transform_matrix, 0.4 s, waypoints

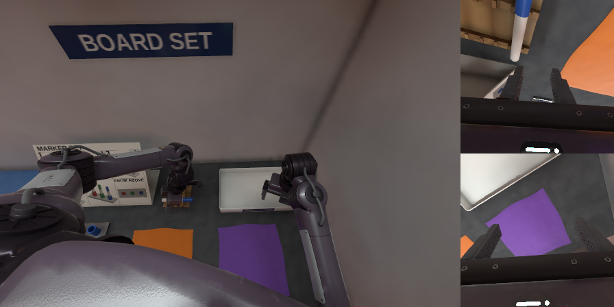R 443 -28 1041, 0 0 -100, 0 -100 0, 110. L 349 394 894, -22 38 -90, -83 -55 -3, 40. Base. Camera 127 31 1649, 58 23 -79, 37 -93 0
right matrix: 1.000 0.000 -0.002 0.443 0.000 -1.000 -0.003 -0.028 -0.002 0.003 -1.000 1.041; gripper: 0.110
left matrix: 0.510 -0.832 -0.217 0.349 -0.743 -0.553 0.377 0.394 -0.434 -0.031 -0.900 0.894; gripper: 0.040
base: 0.000 0.000 0.000

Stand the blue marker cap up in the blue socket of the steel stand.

right matrix: 1.000 0.000 -0.002 0.443 0.000 -1.000 -0.002 -0.028 -0.002 0.002 -1.000 1.042
left matrix: 0.320 -0.923 -0.214 0.399 -0.775 -0.385 0.501 0.380 -0.544 0.006 -0.839 0.895
